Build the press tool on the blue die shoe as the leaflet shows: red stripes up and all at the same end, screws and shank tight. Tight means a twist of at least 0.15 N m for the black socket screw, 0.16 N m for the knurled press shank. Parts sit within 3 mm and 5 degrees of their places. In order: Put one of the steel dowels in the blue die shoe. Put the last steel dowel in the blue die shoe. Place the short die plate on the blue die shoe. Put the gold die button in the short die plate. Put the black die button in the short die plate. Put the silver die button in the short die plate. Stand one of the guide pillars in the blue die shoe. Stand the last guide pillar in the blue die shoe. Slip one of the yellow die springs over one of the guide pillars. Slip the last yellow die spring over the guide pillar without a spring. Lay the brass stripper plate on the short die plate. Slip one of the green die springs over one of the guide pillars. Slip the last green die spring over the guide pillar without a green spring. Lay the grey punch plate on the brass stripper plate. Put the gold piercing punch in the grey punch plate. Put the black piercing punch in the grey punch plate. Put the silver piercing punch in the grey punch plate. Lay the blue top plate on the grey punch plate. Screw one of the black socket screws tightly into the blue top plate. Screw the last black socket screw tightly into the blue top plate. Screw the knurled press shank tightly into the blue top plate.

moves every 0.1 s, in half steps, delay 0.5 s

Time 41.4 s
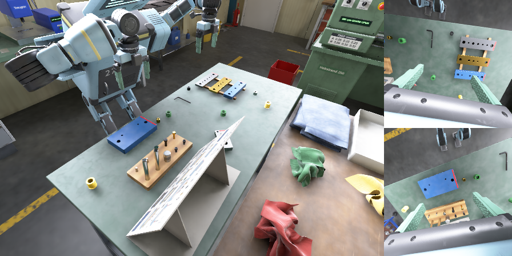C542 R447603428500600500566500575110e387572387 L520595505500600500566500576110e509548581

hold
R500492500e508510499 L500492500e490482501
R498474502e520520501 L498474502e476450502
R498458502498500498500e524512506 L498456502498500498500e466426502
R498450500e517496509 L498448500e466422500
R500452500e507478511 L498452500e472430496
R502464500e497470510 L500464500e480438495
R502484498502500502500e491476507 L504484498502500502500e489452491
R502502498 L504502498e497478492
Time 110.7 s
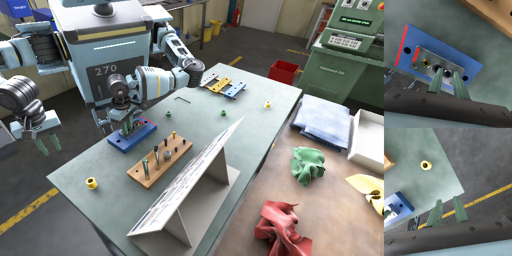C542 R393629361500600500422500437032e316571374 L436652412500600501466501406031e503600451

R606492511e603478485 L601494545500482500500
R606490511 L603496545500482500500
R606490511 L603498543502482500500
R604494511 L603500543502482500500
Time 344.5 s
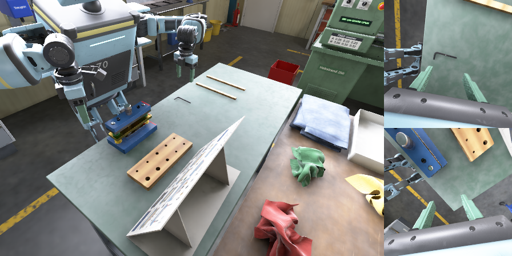C542 R415609383499600500549501413060e344568358 L495629490500600500582500443070e510582565

hold
hold
hold
hold
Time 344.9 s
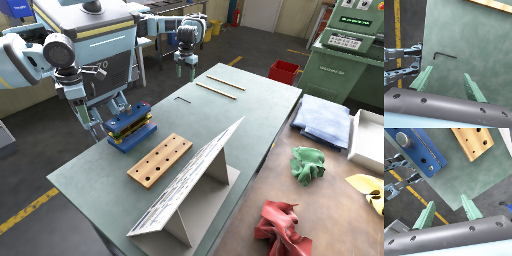C542 R415609383499600500549501413060e344568358 L495629490500600500582500443070e510582565

done
